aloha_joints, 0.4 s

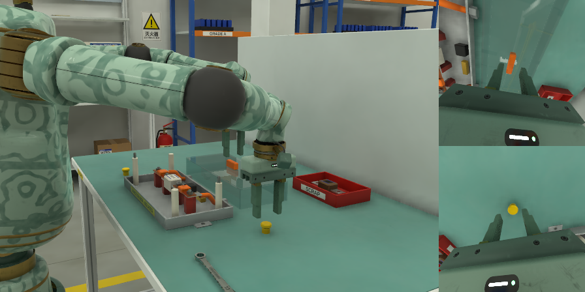R joints 89 51 -94 94 110 -93 -17, 517 -285 51, 0 0 -100, -100 1 0, 42. L joints 100 0 -104 49 128 -95 -13, 604 23 104, 1 0 -100, 100 0 0, 34. Torso joints 285. Base. Camera 25 -1007 392, 45 87 -22, 89 -46 0
[1.750, 0.005, -1.823, 0.863, 2.241, -1.660, -0.233, 0.31, 1.559, 0.881, -1.647, 1.648, 1.926, -1.630, -0.291, 0.39, 0.285, 0.000, 0.000, 0.000]

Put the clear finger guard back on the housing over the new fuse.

[1.711, -0.006, -1.863, 0.850, 2.213, -1.591, -0.262, 0.31, 1.559, 0.882, -1.647, 1.649, 1.927, -1.630, -0.290, 0.39, 0.285, 0.000, 0.000, 0.000]
